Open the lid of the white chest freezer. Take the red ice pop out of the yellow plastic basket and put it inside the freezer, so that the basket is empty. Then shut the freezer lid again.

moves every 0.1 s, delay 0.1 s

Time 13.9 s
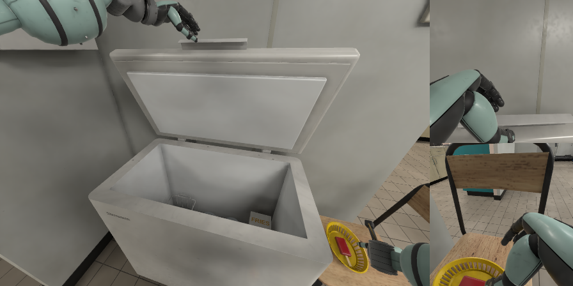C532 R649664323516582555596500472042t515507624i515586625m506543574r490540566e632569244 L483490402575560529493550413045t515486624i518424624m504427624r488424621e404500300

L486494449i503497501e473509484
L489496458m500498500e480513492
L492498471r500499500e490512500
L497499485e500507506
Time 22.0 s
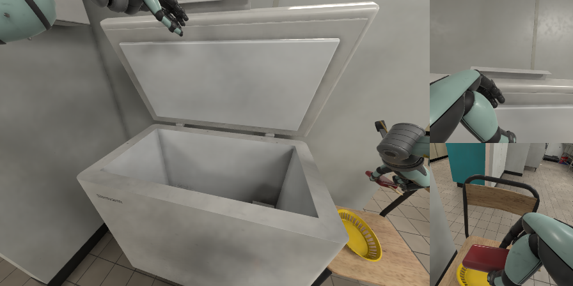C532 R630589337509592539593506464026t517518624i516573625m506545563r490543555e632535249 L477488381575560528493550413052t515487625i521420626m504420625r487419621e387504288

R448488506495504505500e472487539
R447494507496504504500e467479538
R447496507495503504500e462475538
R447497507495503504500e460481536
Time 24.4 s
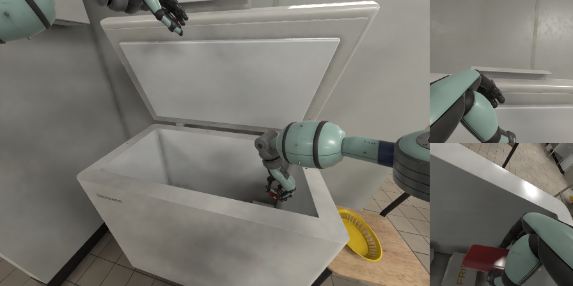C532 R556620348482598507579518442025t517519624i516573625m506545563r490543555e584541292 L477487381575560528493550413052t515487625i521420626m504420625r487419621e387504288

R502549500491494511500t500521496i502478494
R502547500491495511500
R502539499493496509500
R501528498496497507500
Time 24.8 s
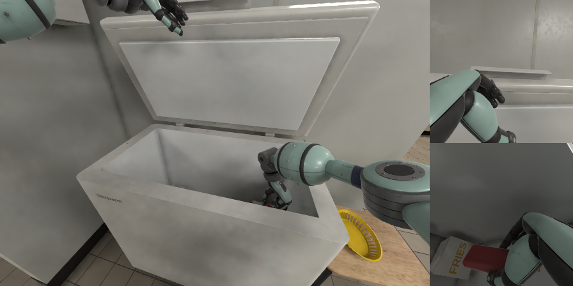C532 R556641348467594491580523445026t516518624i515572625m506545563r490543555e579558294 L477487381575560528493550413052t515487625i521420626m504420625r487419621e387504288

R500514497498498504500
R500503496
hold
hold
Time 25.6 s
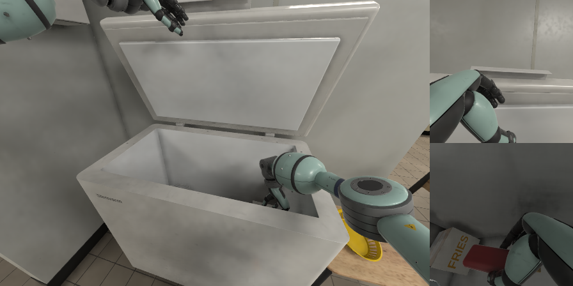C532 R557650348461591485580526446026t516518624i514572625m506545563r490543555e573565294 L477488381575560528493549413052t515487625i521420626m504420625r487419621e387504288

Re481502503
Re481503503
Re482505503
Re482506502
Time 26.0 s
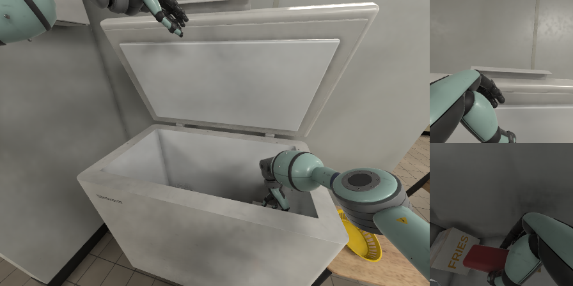C532 R557650349461591485580526446026t516518624i514572625m506545563r490543555e571561295 L477488381575560528493549413052t515487625i521420626m504420625r487419621e387504288

Re482507502
Re482508502
hold
hold
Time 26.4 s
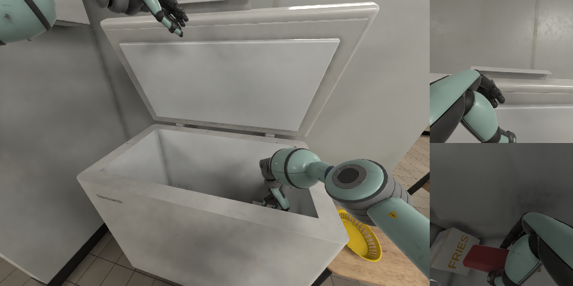C532 R557650349461591485580526446026t516518624i514572625m506545563r490543555e567557296 L477488381575560528493550413052t515487625i521420626m504420625r487419621e387504288

hold
hold
R501501496e490518500 L500502497e508504509
R500507496e490524500 L500508497e508510509
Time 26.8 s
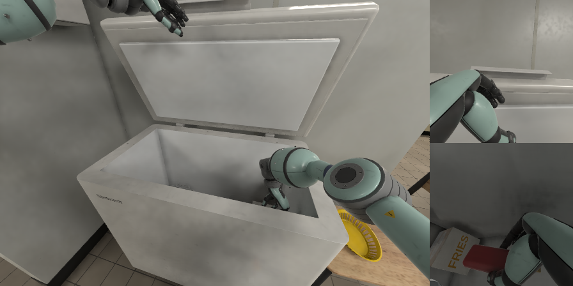C532 R557650349461591485580526446026t516518624i514572625m506545563r490543555e567557296 L477488381575560528493550413052t515487625i521420626m504420625r487419621e387504288

R499514496e492532499 L500516498e508517509
R500520496e492539499 L500522499e507521509
R501526496t500521495i504478494e490544498 L500527499e506524509
R500524496e490542498 L499525498e506523508
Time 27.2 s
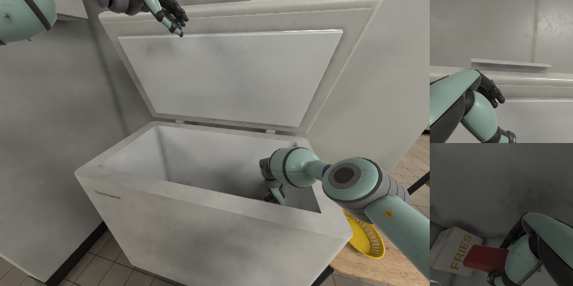C532 R557650349461591485580526446026t516518624i514572625m506545563r490543555e566557296 L477488381575560528493549413052t515487625i521420626m504420625r487419621e387504288

R500520496e492538499 L499522497e506522508
R500518496e492536499 L500519497e507521509
R500518495e493535499 L500519498e508521509
R500519495e493537499 L500521498e507522509
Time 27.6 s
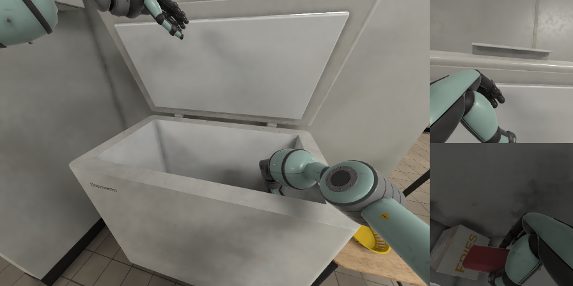C532 R557651349461591485580526446026t515518624i516572625m506545563r490543555e565559296 L477489382575560528493550413052t515487625i521420626m504420625r487419621e386504288

R501517496e493535499 L500520498e507521509
R500512496e495529499 L500514498e509518508
Le509510508
hold
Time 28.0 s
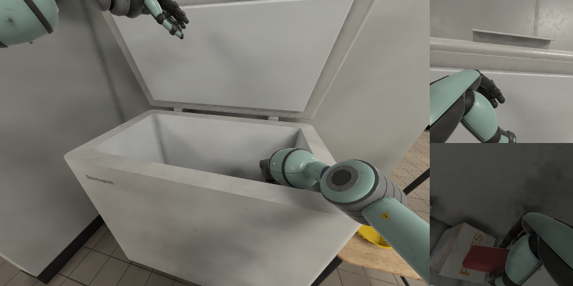C532 R557650349461591485580526446026t515518624i516572625m506545563r490543555e566557296 L477489382575560528493549413052t515487625i521420626m504420625r487419621e387504288

hold
hold
R500500496
Rt501517497i501482496
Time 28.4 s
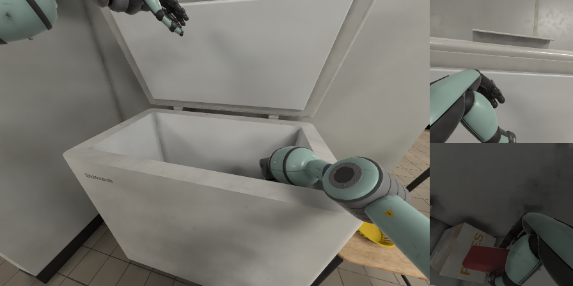C532 R557649349461591485580526446026t515518624i516572625m506545563r490543555e566557297 L477488382575560528493550413052t515487625i521420626m504420625r487419621e387504288

Rt500506499i500493499
Rt500499500i501500500
Ri501500500
Ri501501500
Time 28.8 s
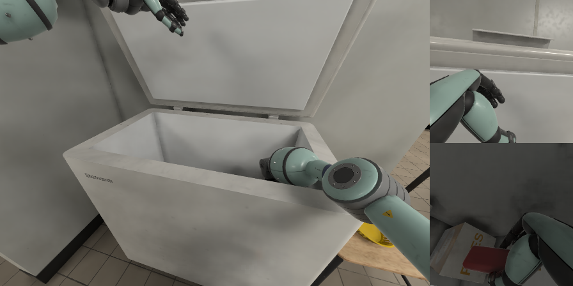C532 R557650349461591485580526446027t515517624i515573625m506545563r490543555e566557297 L477488382575560528493550413052t515487625i521420626m504420625r487419621e387504288

Rt500499500i500501500
Rt500498500i500502500
Rt500494500i500506500m500499503r500499503
Rt500492500i499510500m500499506r500499505
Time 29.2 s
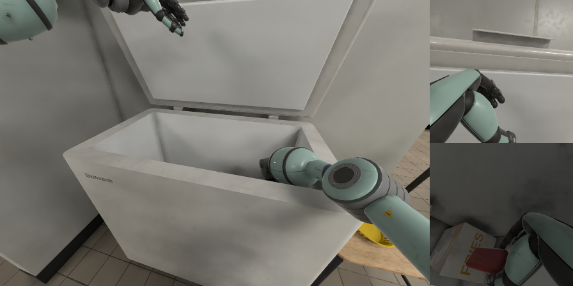C532 R557650349461591485580526446030t515515624i516576626m506545563r490543555e566557297 L477488382575560528493550413052t515487625i521420626m504420625r487419621e387504288

Rt500495500i499507500r500499505
Rm500500506r500499506
Rm500500505r500499505
Rm500499505r500499504
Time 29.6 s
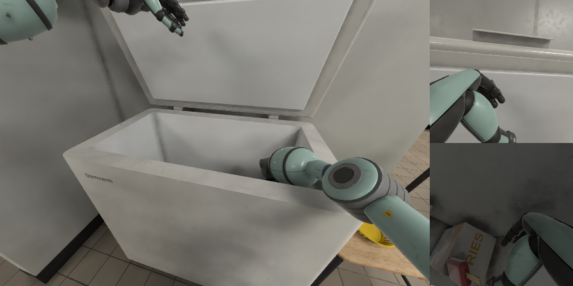C532 R557649349461591485580526446040t515509624i515584626m506544569r490542561e566557297 L477488382575560528493550413052t515487625i521420626m504420625r487419621e387504288

hold
Rr500499501
hold
hold
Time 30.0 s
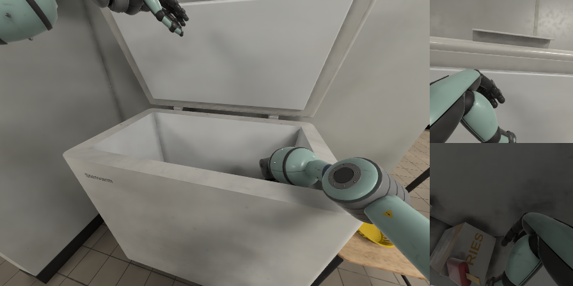C532 R557650349461591485580526446040t515509624i515584626m506543574r490540565e566557297 L477488382575560528493550413052t515487625i521420626m504420625r487419621e387504288

R500497496 L499499498
R500494496e493511499 L499495498e507496508
R500489496e492506499 L500490498e507490508
R500483496e492500499 L501484497e507484508
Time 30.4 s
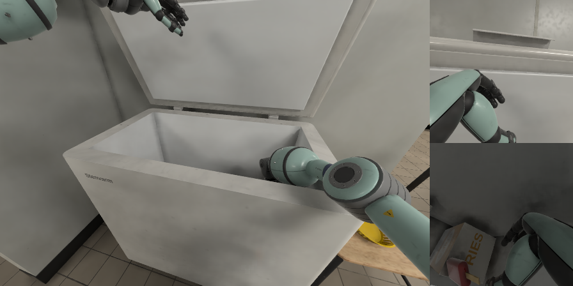C532 R557649349461591485580526446040t515509624i515584626m506543574r490540566e566556297 L477488382575560528493549413052t515487625i521420626m504420625r487419621e387504288

R500478496e493495499 L500480497e507481508
R500474496e494491499 L500476498e508479509
R500472496e495489500 L500473498e509477509
R501475496e494492499 L500476498e508478509
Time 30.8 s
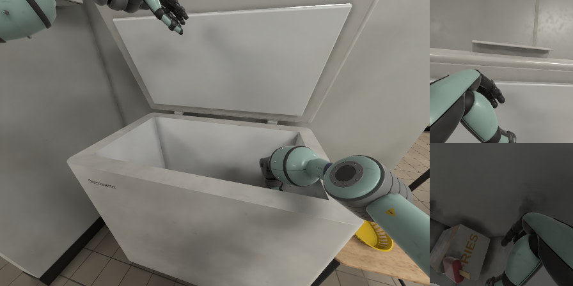C532 R557648349461591485580526446040t515509624i515584626m506543574r490540566e567555297 L477487382575560528493550413052t515487625i521420626m504420625r487419621e387503288

R501477496e493494499 L499477498e507479508
R500477496e492495499 L499479498e507479508
R500477497e492495499 L500478498e507479509
R500477496e492495499 L500478498e507479509
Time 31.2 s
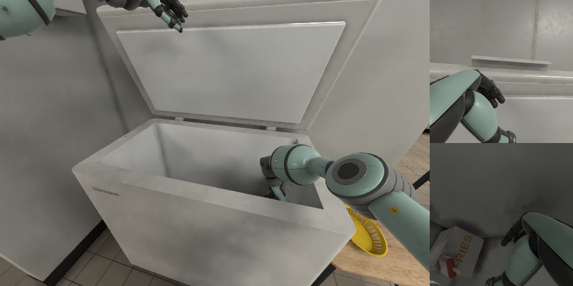C532 R557647349461591485580526446040t515509624i515584626m506543574r490540566e567554296 L477486381575560528493549413052t515487625i521420626m504420625r487419621e387503288

R500478496e492495499 L500478498e507478508
R500477496e492495499 L500478498e507479508
R500477496e492495499 L500478497e508479509
R500479496e492497499 L499481498e507480508
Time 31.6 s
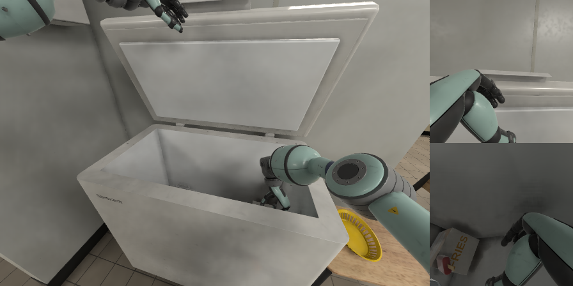C532 R557648349461591485580526446040t515509624i515584626m506543574r490540566e567554296 L477486381575560528493550413052t515487625i521420626m504420625r487419621e387503288

R500480496e491498499 L500481498e507480509
R500477496e492496499 L500479498e508479509
R500477496e492496499 L500479498e508479509
R501477496e492496499 L500478497e508479509
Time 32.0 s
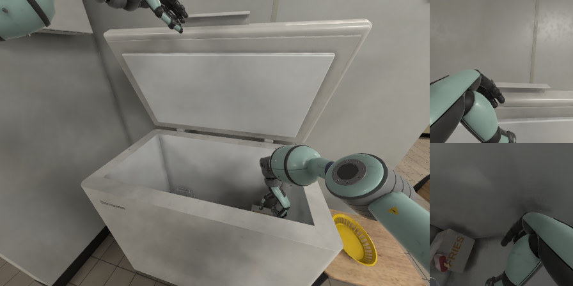C532 R557648348461591485580526446040t515509624i515584626m506543574r490540566e567554296 L477486381575560528493550413052t515487625i521420626m504420625r487419621e387503288

R500477496e491495500 L500478497e508479509
R500478496e491497500 L500479498e508480509
R500480496e491499499 L499481498e508481510
R500482496e490501499 L500483498e507482509
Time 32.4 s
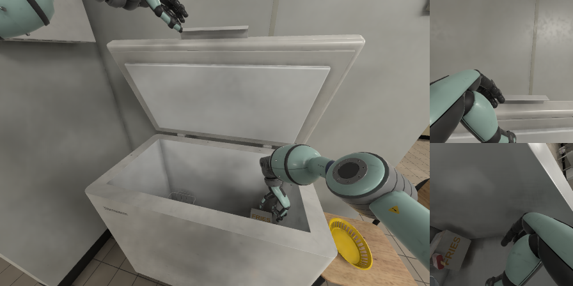C532 R557647348461591485580526446040t515509624i515584626m506543574r490540566e567554296 L477486381575560528493550413052t515487625i521420626m504420625r487419621e387503288

R500486496e489505499 L500488498e506483509
R500492495 L500493497e506490509
Le508497509
hold
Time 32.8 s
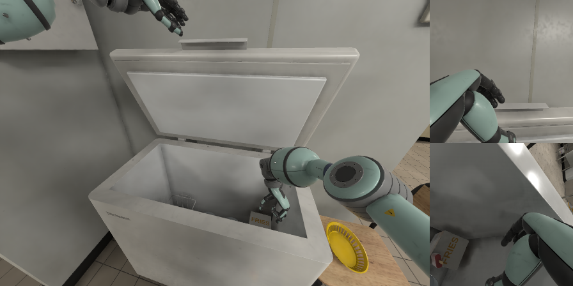C532 R557650348461591485580526446040t515509624i515584626m506543574r490540566e566556296 L477488381575560528493550413052t515487625i521420626m504420625r487419621e386504287

hold
hold
hold
R500485496 L502500509
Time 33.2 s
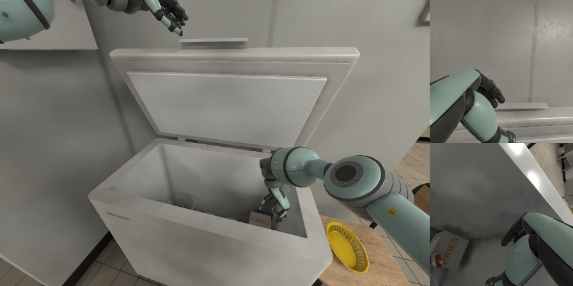C532 R557649348461591485580526446040t515509624i515584626m506543574r490540566e566556296 L477488381575560528493549413052t515487625i521420626m504420625r487419621e387504287

R500471497e505499500 L505501523
R501457500e512493498 L509503537501500500500
R502450499e513491498 L512504544502500499500
R500446499 L515507541
